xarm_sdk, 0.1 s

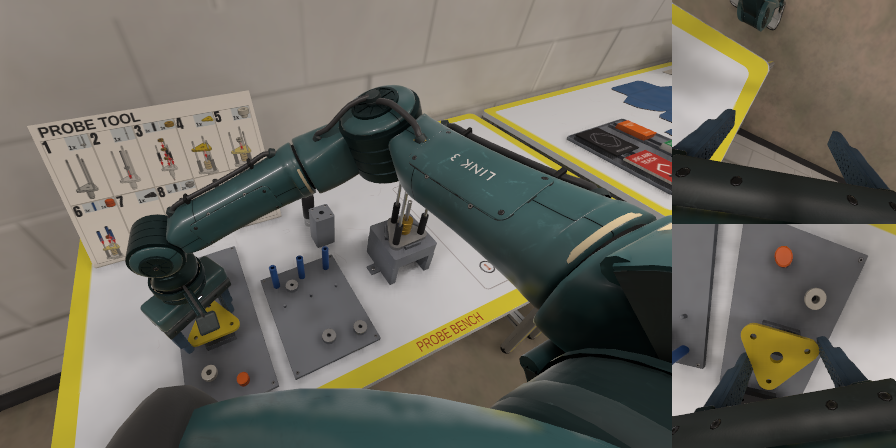R 419 54 858, 1 0 -100, -49 87 0, 76. L 278 361 967, 0 -1 -100, -29 96 -1, 110. Base. Head -26 46. Camera 102 -35 1357, 63 -30 -72, -43 -90 0
right.set_servo_cartesian([419.2, 53.8, 857.7, -179.9, 0.3, -150.5])
right.set_gripper_position(586)
left.set_servo_cartesian([277.9, 360.6, 967.2, -179.7, -0.1, -163.1])
left.set_gripper_position(850)
base.move(0.0, 0.0, 0.0)
head.move(-25.8, 45.7)

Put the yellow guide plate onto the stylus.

right.set_servo_cartesian([417.9, 53.4, 894.7, -179.8, 0.1, -150.4])
right.set_gripper_position(511)
left.set_servo_cartesian([277.9, 360.5, 967.3, -179.7, -0.1, -163.1])
